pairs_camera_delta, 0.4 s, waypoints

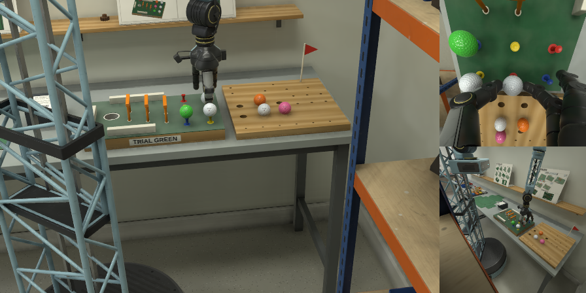R -40 -169 1828, 3 87 50, -12 -49 86, 38, tips 0 -32 176, 30 95 176, 0 30 178, -30 94 176. Base. Camera 832, -3 -87 -50

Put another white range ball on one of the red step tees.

position x=+0 y=+1 z=+2 rotation rx=+0.0 ry=+0.0 rz=+0.0 grip=+4 thumb thumb_x=+0 thumb_y=-2 thumb_z=+0 index index_x=+0 index_y=+2 index_z=+0 middle middle_x=+0 middle_y=+2 middle_z=+0 ring ring_x=+0 ring_y=+0 ring_z=+0 | base forward=+0 left=+0 turn_left=+0.0
